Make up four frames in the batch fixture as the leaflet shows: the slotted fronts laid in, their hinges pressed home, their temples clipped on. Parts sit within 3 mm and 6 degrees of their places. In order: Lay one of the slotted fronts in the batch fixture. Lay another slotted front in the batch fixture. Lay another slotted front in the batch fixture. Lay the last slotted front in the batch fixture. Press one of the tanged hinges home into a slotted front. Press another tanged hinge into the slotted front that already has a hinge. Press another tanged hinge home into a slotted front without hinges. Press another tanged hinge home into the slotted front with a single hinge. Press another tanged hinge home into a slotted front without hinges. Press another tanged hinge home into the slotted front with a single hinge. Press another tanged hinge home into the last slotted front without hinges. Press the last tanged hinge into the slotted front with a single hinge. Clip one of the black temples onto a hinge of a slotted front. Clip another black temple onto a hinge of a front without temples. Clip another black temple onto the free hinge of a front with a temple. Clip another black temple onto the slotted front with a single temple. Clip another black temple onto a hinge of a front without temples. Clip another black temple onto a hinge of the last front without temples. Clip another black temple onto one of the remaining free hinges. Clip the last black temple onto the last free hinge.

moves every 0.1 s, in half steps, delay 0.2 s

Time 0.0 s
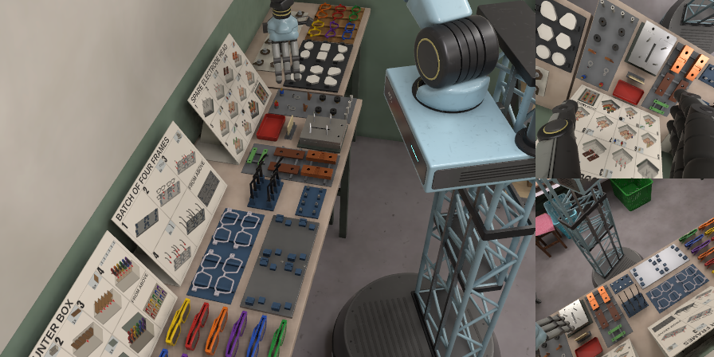C545 R494777671500600499511499401152t500408676i530590678m500590678r470590678e550617623

hold
Ri500503499r500503499
Ri500513494r500513494
Ri500521490r500521490
Ri500528482r500528482
Ri500521485r500521485
Ri500512490r500512490
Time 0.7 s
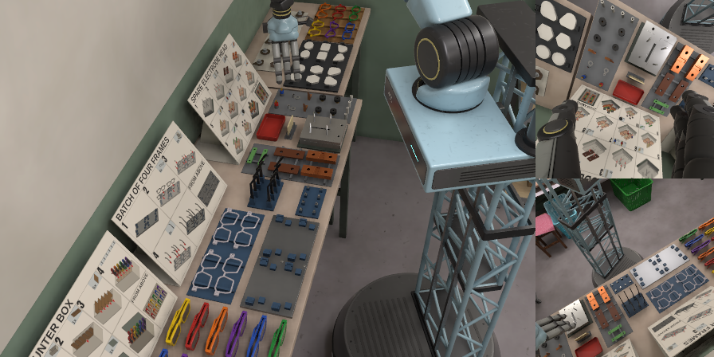C545 R494777671500600499511499401152t500408676i530606671m500590678r470606671e550617623

hold
Ri500508494r500508494
Ri500507494r500507494
R496500490500496500500t500504500m500497500
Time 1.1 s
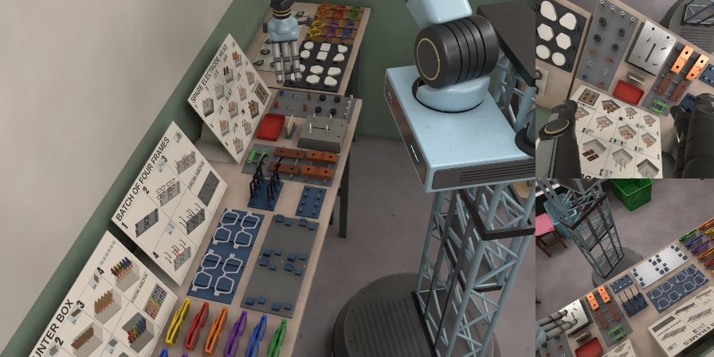C545 R494777671500600499511499401152t500407676i530618663m500590678r470618663e550617623

R489502475500492500500t500503501i500502498m500495502r500502498
R479506452500486500500t500509504i500498502m500485505r500498502
R473508433500480500500t500501499i500501499m500499499r500501499
R464512417500474500500t500504499i500501499m500498498r500501499
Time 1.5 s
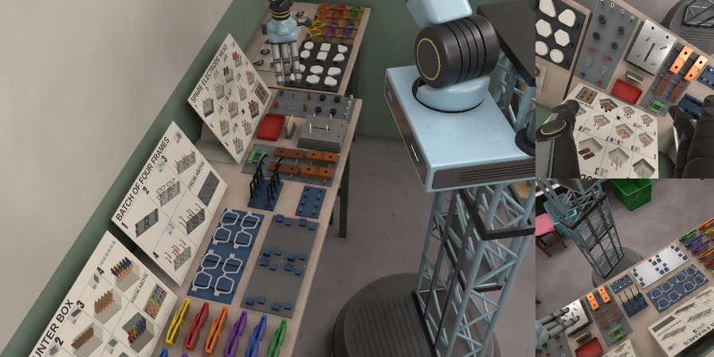C545 R493777668500600499515499401152t500410676i530624658m500587679r470624658e549617622

R460514405500472500500t500505498m500499497
R457516399500470500500t500508499m500494499
R457516399500468500500t500510499m500491499
R457516399500468500500t500509499m500490499
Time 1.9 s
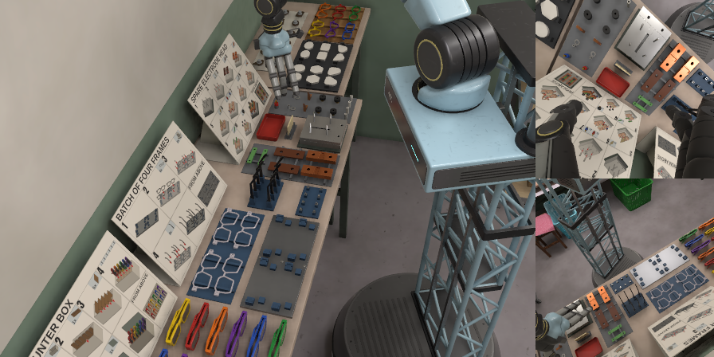C545 R486780651500600499532499405141t500416677i530622659m500581679r470622659e543615618

R457516399500470500500t500508499m500490499
R457516399499470498500t500506500m500490500
R456514398499468498500t500506500m500495500
R454514396500468500500t500507500m500494500
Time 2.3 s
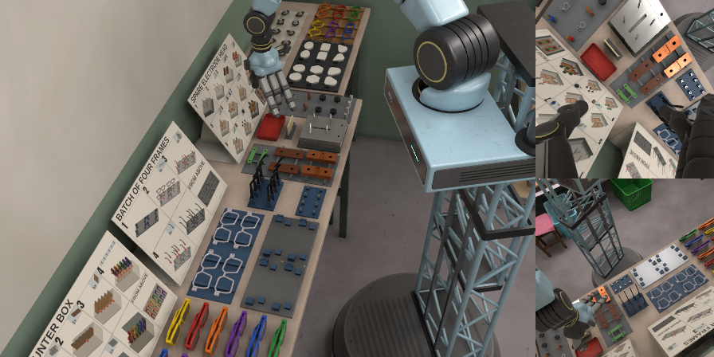C545 R477783631500600500552500415119t500427676i530622659m500569678r470622659e532613611

R453514398500468500500t500508500m500494500
R454514396500470500500t500509500m500491500
R456514398500470500500t500509500m500494500
R457516399498470501500t500508500m500493500
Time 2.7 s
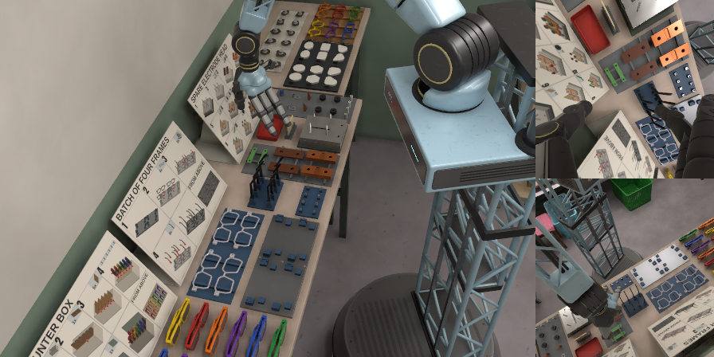C545 R468786610501600500570499428104t500434676i530622659m500561678r470622659e521613603

R459520398497468500500t500507500m500494500
R459520398500468500500t500507500m500492500
R459516398500468500500t500507500m500490500
R457518397500470500500t500508500m500489500
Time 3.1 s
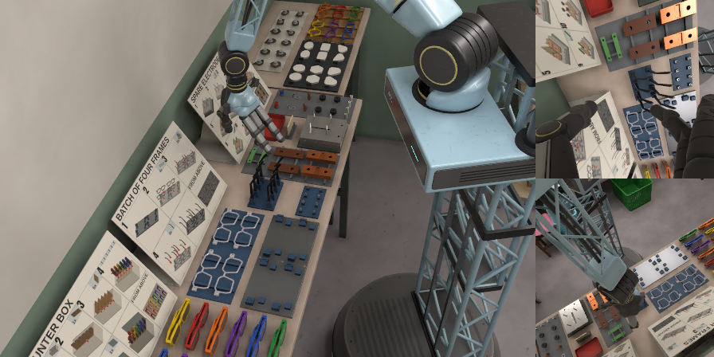C545 R459790590501600499584499445088t500442676i530622659m500553678r470622659e509615593

R457524399500470500500t500508500m500489500
R457538402500472500500t500509500m500489500
R460550405500478500500t500511500m500495500
R465562414500486500500t500512500m500495500e435552432
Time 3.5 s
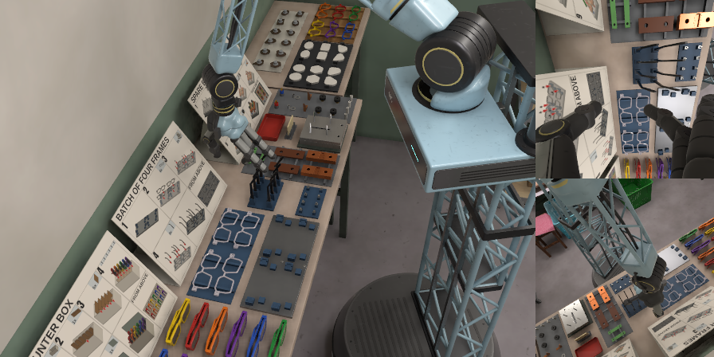C545 R451794570501600500593499464068t500450676i530622659m500541678r470622659e498618582

R469570428t500504499i500502498m500494499r500502498
R476570439t500510498i500499501m500481496r500499501
R480566446t500502500i500503497m500499500r500503497
R484554458t500503500i500503497m500498500r500503497
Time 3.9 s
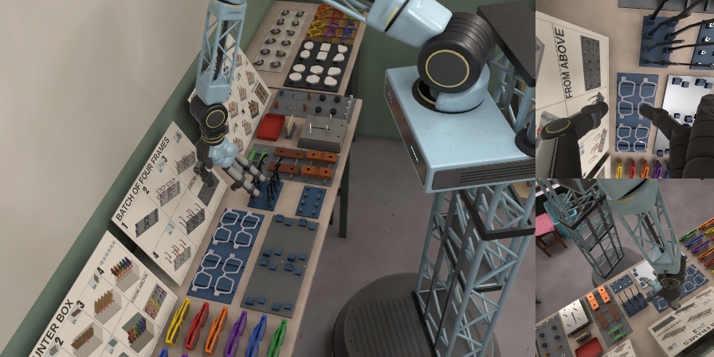C545 R444807553502600500596498472051t500460676i530622660m500534677r470622660e485629569

R491544468i500504496m500509502r500504496
R494528481i500504496r500504496
hold
R499502498
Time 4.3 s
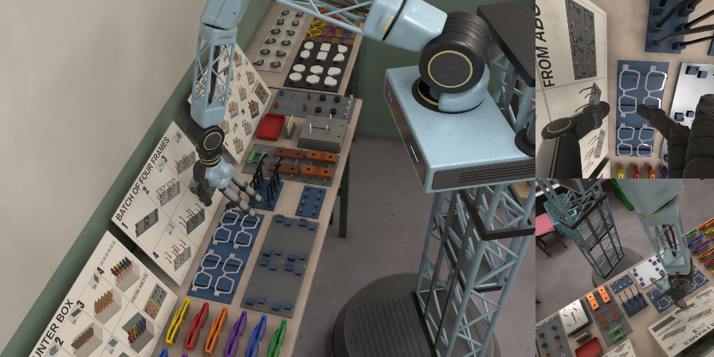C545 R441817545501600500596499472045t500463675i530621660m500531677r470621660e478639561

hold
hold
R502514499t500501500i500504497m500499500r500504497
R503534500t500502500i500503497m500496500r500503497
R506558498498500501500t500509498i500500499m500486497r500500499
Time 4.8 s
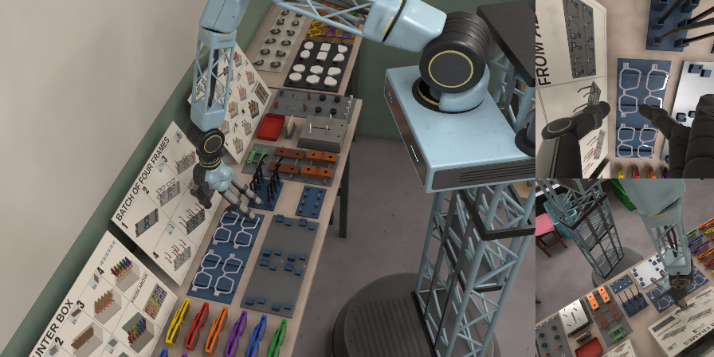C545 R440818545501600500596499472048t500463675i530621660m500534678r470621660e477640560

R505570496t500502500i500502498m500498500r500502498
R505566496
R502548499t500503500i500499501m500497500r500499501
R502524499t500499501i500501500m500501501r500501500
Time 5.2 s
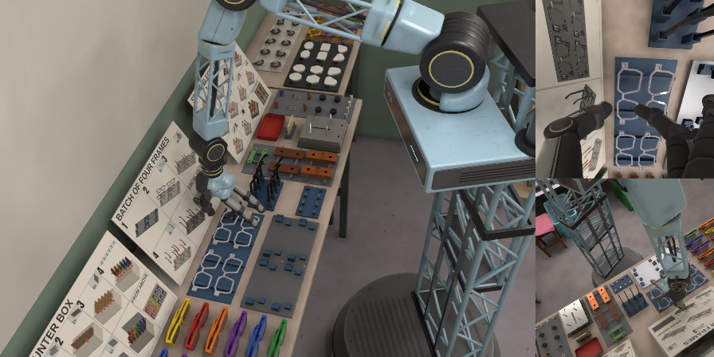C545 R441828544501600499596499472035t500468675i530622658m500526676r470622658e474649558

R500508500t500501500m500499500
Rt500500501m500503501
hold
hold
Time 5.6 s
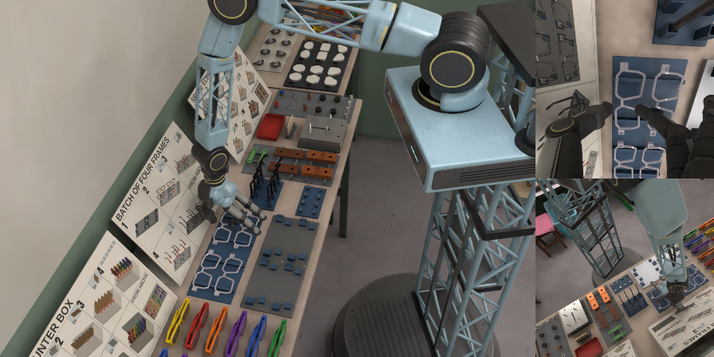C545 R441835544500600499596499472037t500468675i530624657m500528678r470624657e472654557

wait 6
R501502502
R501506502
R503512503
R504514502
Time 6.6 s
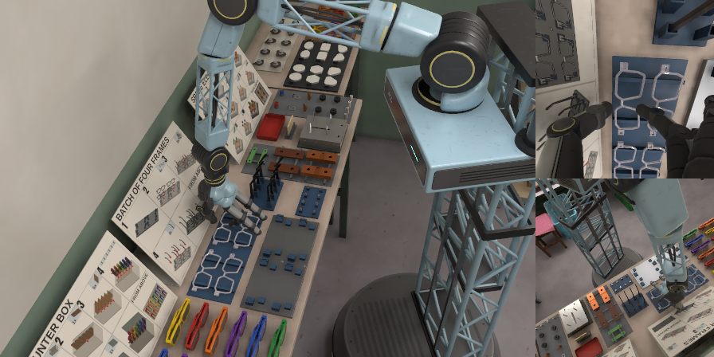C545 R441835544500600499596499472038t500468676i530625657m500529678r470625657e472654556

R504512502
R503510500
R503510500
R502512499
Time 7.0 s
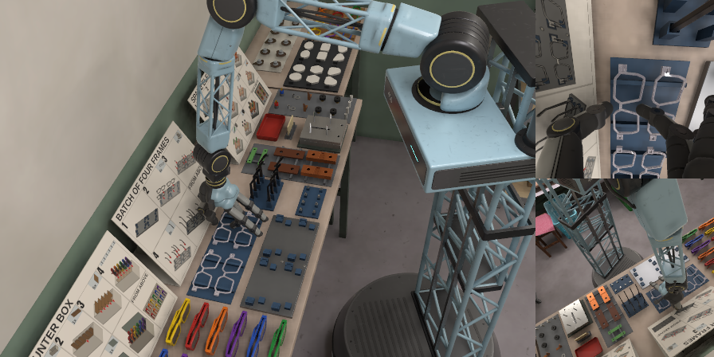C545 R442837544501600499596499472038t500468676i530625657m500529678r470625657e471657556

R500512500
hold
R500504500
R500500500
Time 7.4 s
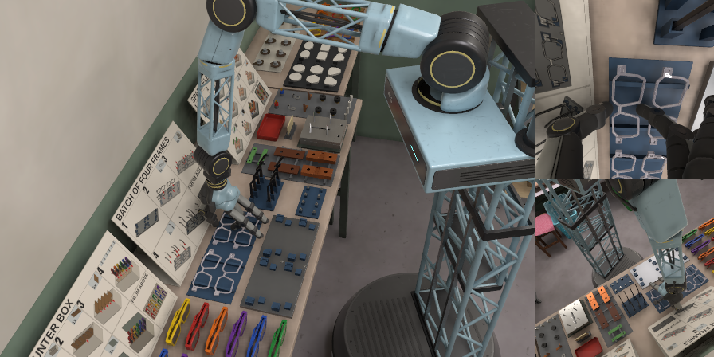C545 R442840544500600499596499472038t500468676i530625657m500529678r470625657e471659556

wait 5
R499500498
Rt500502500m500499500
R499500498m500498500
R499498498t500507498i500496504m500490497r500496504
R499498498502500499500t500514496i500493506m500480494r500493506
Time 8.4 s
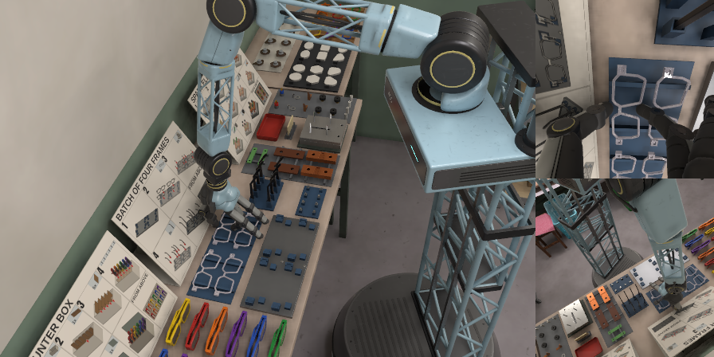C545 R442840544500600499596499472038t500468676i530625657m500529678r470625657e471659556

Rt500521493m500470488
R499500498t500498501i500502498m500505502r500502498
Rt500497501m500506503
Rt500499501i500502498m500501502r500502498
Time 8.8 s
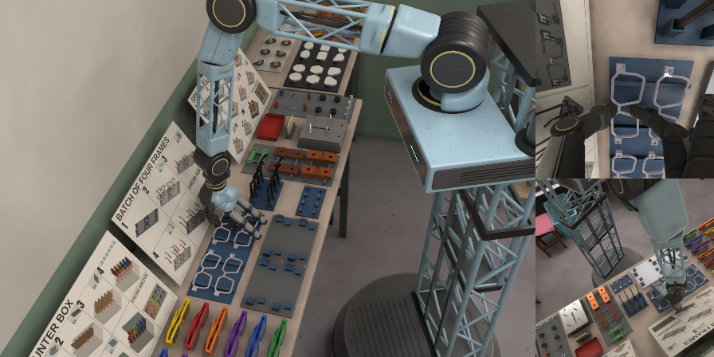C545 R442840544501600500596499472016t500477674i530619662m500516674r470619662e471659555

Rt500504499i500492506m500494499r500492506
Rt500504499i500492506m500494498r500492506
R498500501t500503500i500492506m500497500r500492506
R498502501t500501500i500492505m500499500r500492505
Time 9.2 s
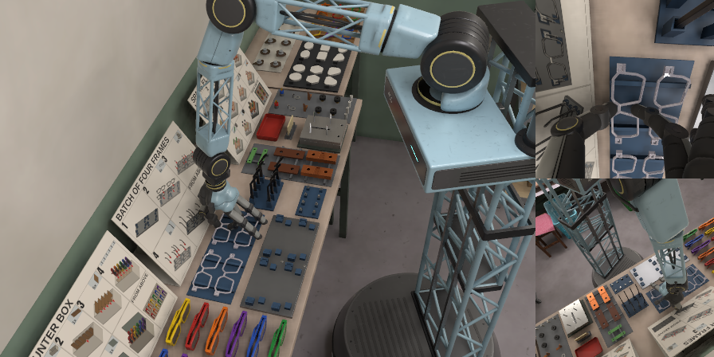C545 R442840544501600500596499472021t500475675i530621660m500519677r470621660e471659555

R498504501i500493505m500500501r500493505
Ri500497502r500497502
Rt500500501i500502499m500500501r500502499
Rt500501500i500505497m500498499r500505497
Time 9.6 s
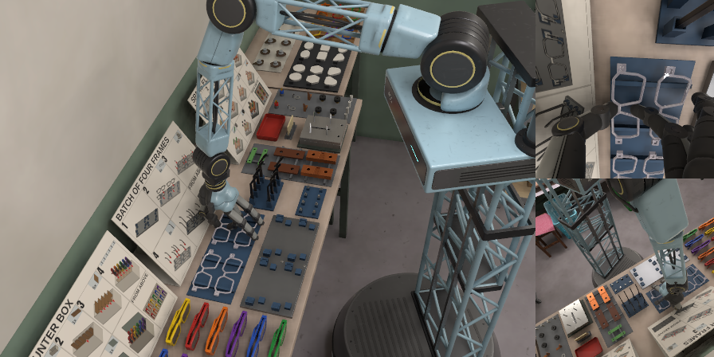C545 R442840544501600500596499472020t500476675i530610667m500520677r470610667e471659556

Rt500503499i500502499m500494498r500502499
Rt500505499i500494504m500492497r500494504
Ri500492505m500491498r500492505
Ri500492505r500492505
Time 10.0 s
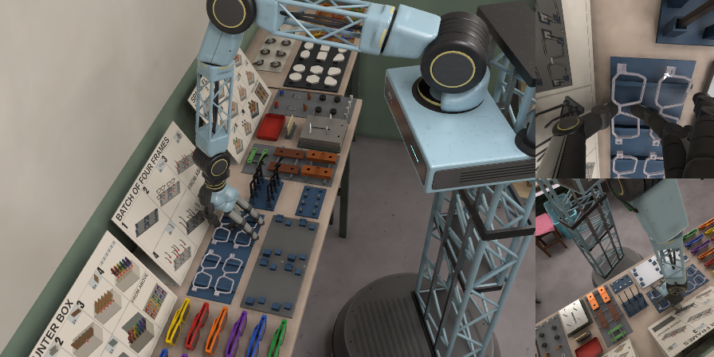C545 R442840544501600500596499472019t500477675i530613666m500519677r470613666e471659556

Rt500505499i500492505r500492505
Rt500506498i500492505m500491497r500492505
Ri500493504r500493504
hold
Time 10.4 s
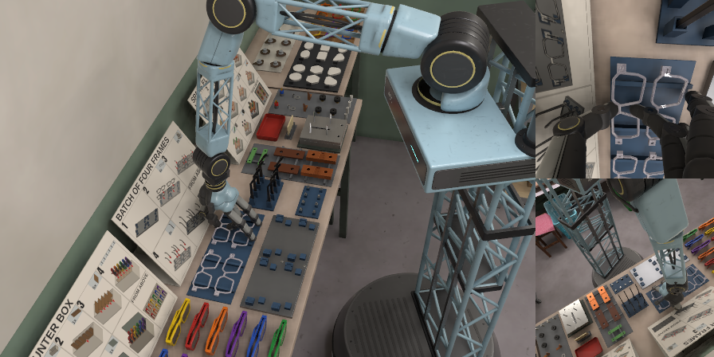C545 R442840544501600500596499472018t500477675i530603672m500518678r470603672e471659555

hold
hold
hold
R501490502
R503478500
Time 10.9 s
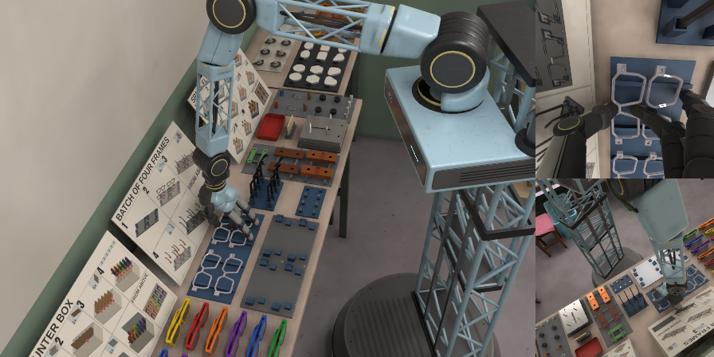C545 R442840544501600500596499472018t500477675i530598675m500518677r470598675e471659556

R505462496
R511454488
R519460467
R532476445
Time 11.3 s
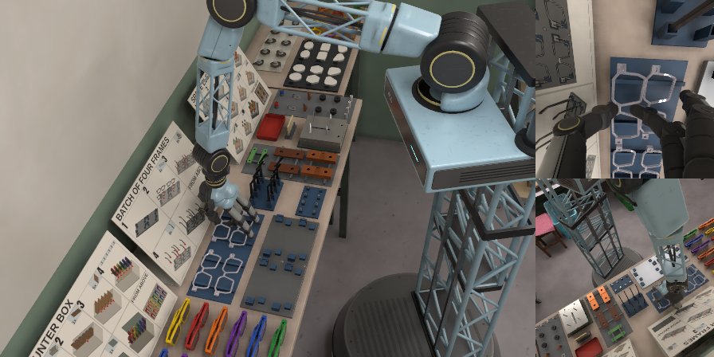C545 R442835544501600500596499472018t500477675i530598675m500518677r470598675e471656556

R542492423
R547500417
R550500414
R550498414
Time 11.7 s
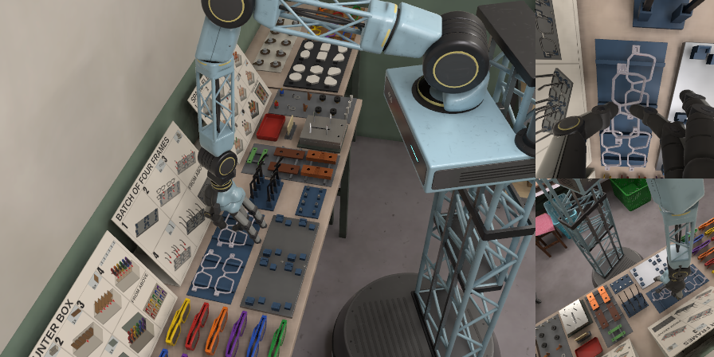C545 R449831532501600500596499472018t500477675i530598675m500518677r470598675e470648543

R548496413
R547498411
R546496410
R546496410
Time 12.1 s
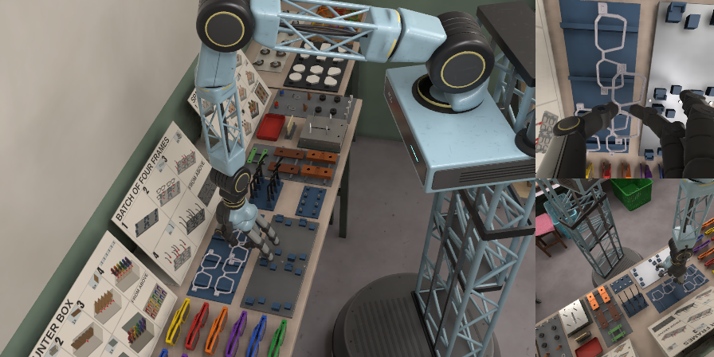C545 R458830515501600499596499472018t500477675i530598675m500518677r470598675e468646517

R542498418
R540504428
R531516444499500498500
R520528462
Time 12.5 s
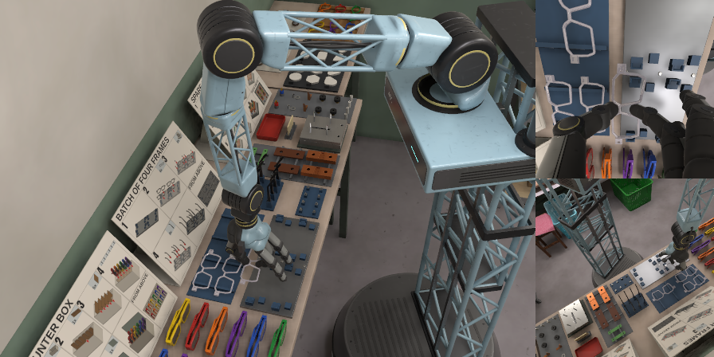C545 R467830498501600500596499472018t500477675i530598675m500518677r470598675e471645493

R508532482
R503528495
R500516500
hold
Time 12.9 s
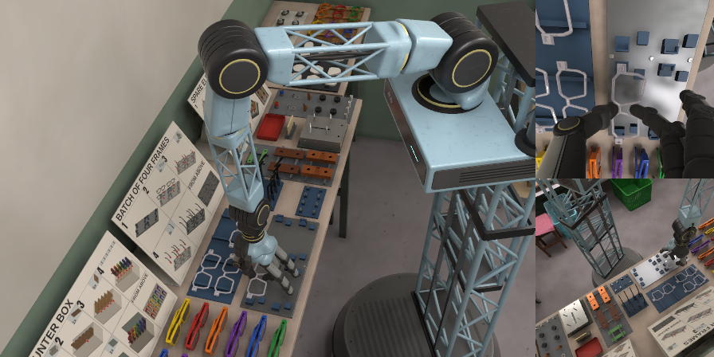C545 R471835491502600499596498472018t500477675i530598675m500518677r470598675e473650483

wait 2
R500502500
R499504498500500503500
R497506500
R499508498
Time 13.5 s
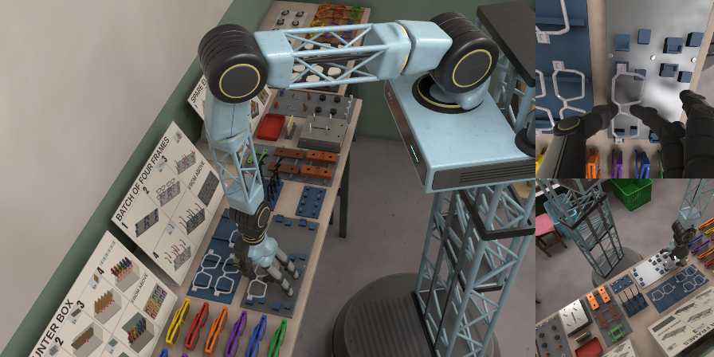C545 R471837491502600499596498472018t500477675i530598675m500518677r470598675e473652482

R498508501e495508510
R500508503e495506510
R500506503e497506505
R500498500e500500497
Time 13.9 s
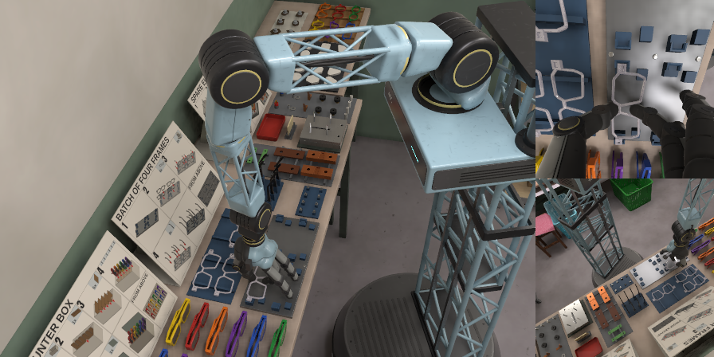C545 R470838490500600499596499472018t500478675i530598675m500518677r470598675e473654481

R500498500e502498496
hold
hold
hold
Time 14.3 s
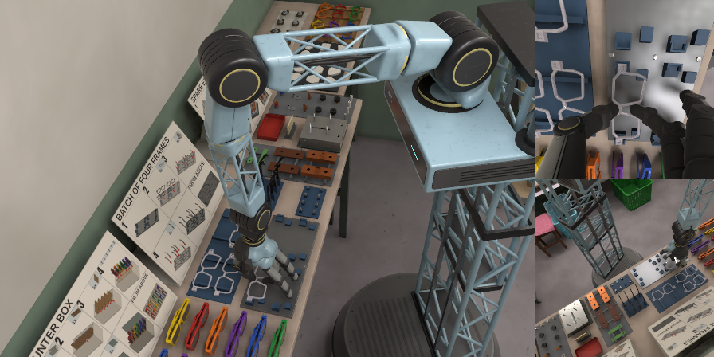C545 R470838491500600499596499472017t500478675i530598675m500519677r470598675e473653481

hold
R501500502
R501500502500498500500
R501502502
R501502502t500503500m500494498
R501504502t500501501i500502498m500496499r500502498
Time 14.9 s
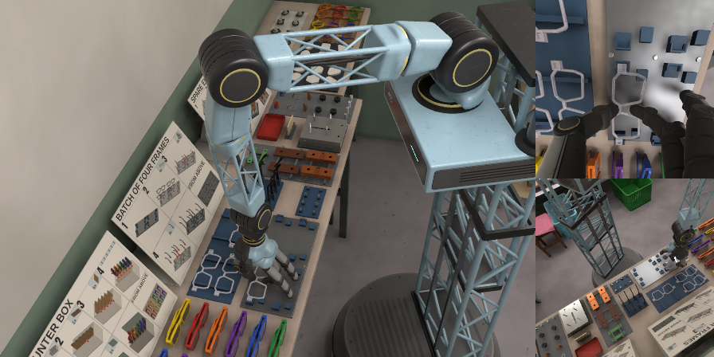C545 R470838491500600499596499473017t500478675i530598675m500519677r470598675e473654481

R501504502t500502500i500505497m500495498r500505497
R500500500t500503499m500494498
Rt500504499i500502499m500493498r500502499
Ri500499500r500499500
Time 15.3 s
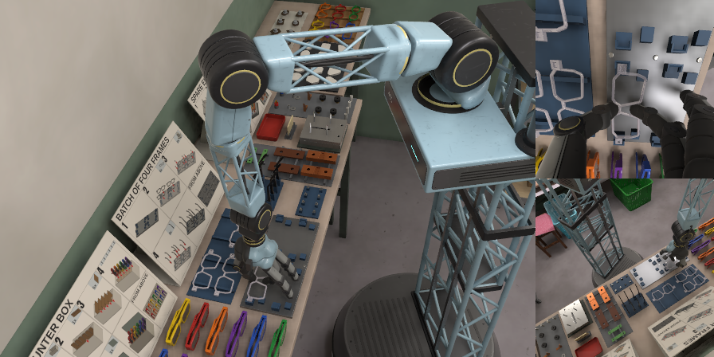C545 R471839491500600499596500473018t500477676i530599674m500519678r470599674e473654481

R501500502i500498501r500498501
Ri500498501r500498501
hold
Rt500505499i500498501m500492497r500498501
Rt500506498i500497501m500491496r500497501
R500502500m500491497
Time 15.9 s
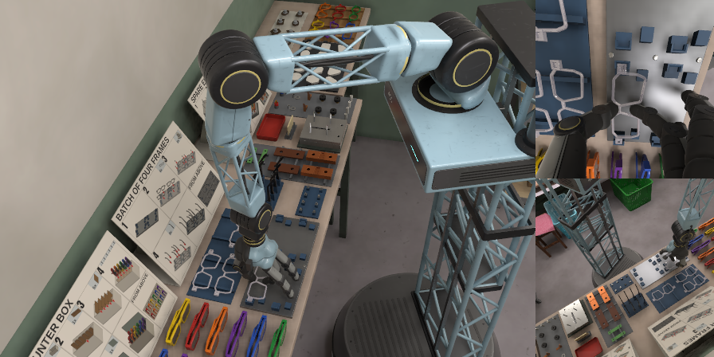C545 R471838491500600499596499473018t500477676i530600674m500519678r470600674e473654481

Rt500502499i500499500m500496499r500499500
Rt500499500i500502499m500500501r500502499
Rm500501500
Rt500499500m500501500
Rt500498500m500502500
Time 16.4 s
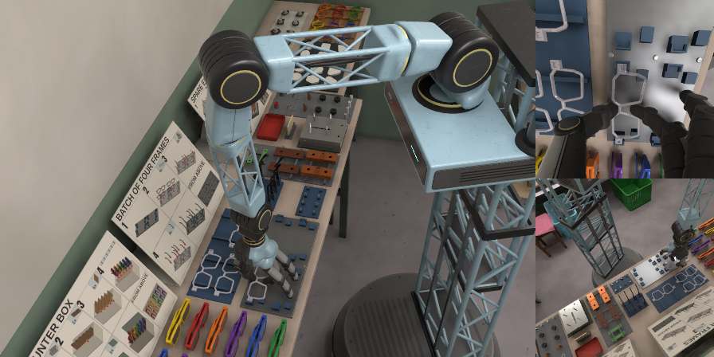C545 R471839491500600499596500473019t500477675i530598674m500519678r470598674e473654481

Rt500497500i500501500m500503500r500501500
Rt500493500i500505498m500508500r500505498
Rt500490500i500515491m500510500r500515491
Rt500490501i500518488m500511500r500518488
Rt500491501i500516489r500516489
Rt500496501i500511492m500506501r500511492
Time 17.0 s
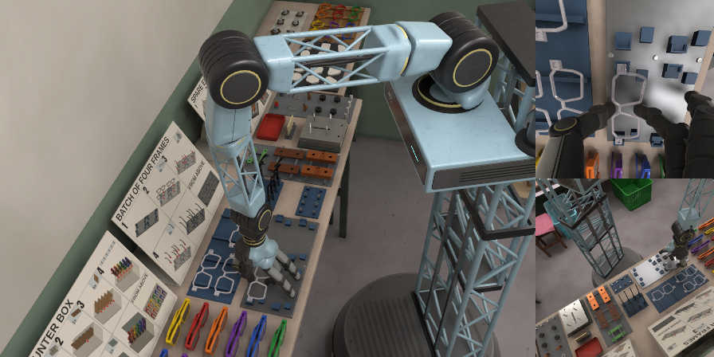C545 R471839491500600499596499473033t500471675i530607670m500526677r470607670e473654481

Rt500501500i500507494r500507494
Rt500504500i500506496m500503501r500506496
Rm500502501
Rm500501501
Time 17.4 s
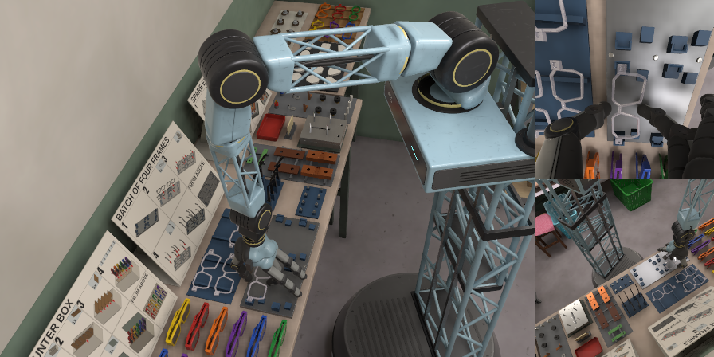C545 R471839491500600499596499473042t500466676i530621660m500531678r470621660e473654481

hold
Rm500500501
Rm500500501
Rm500499501
hold
Rm500499501
hold
Rm500498500
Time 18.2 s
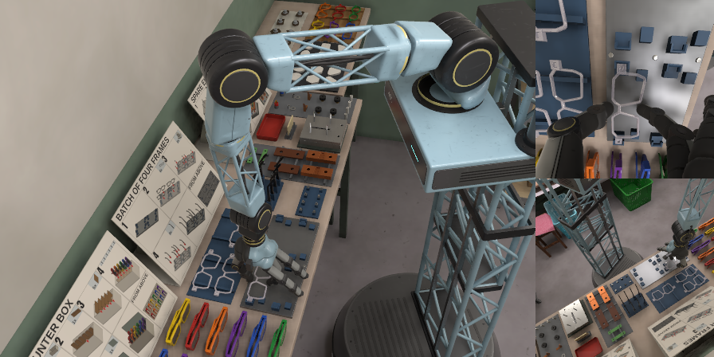C545 R471838491501600499596499473038t500469676i530624657m500530678r470624657e473654481

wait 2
R499492498m500498500
R499478498m500498500
R498462501
R495454512
